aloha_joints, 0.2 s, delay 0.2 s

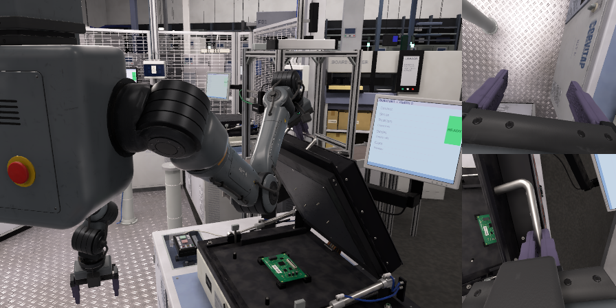R joints 44 16 4 90 6 -101 -55, 671 -430 666, 53 -24 -81, 47 -72 51, 11. L joints 61 19 -118 106 -71 -49 34, 286 115 252, 22 14 -97, 53 -85 0, 94. Torso joints 774. Base. Camera -522 -471 924, 94 22 -27, 23 -97 0
[1.065, 0.324, -2.051, 1.855, -1.244, -0.861, 0.590, 1.00, 0.763, 0.275, 0.072, 1.572, 0.103, -1.756, -0.961, 0.12, 0.774, 0.000, 0.000, 0.000]

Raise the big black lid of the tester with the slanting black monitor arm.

[1.065, 0.323, -2.050, 1.855, -1.245, -0.859, 0.592, 1.00, 0.970, 0.331, 0.139, 1.238, 0.037, -1.605, -1.039, 0.00, 0.774, 0.000, 0.000, 0.000]
